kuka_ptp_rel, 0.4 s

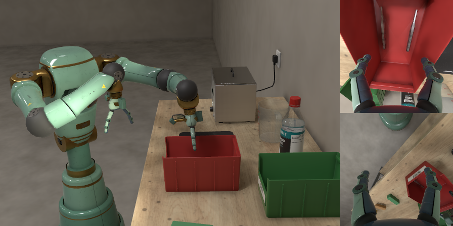R joints 83 19 -63 105 86 -115 -8, 357 -14 1094, 0 0 -100, 0 100 0, 83, tips 0 -50 96, 0 49 97. L joints 85 25 -70 63 70 -96 -11, 532 147 1035, 12 3 -99, -71 70 -7, 79, tips 0 45 96, 0 -45 97. Torso joints 430. Camera 1273 -592 1562, -70 61 -38, 67 74 -5

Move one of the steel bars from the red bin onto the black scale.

L: PTP_REL {A1 -5.87, A2 -1.77, A3 -1.72, A4 -8.78, A5 3.01, A6 7.59, A7 -6.70}
L: GRIP(79.4)
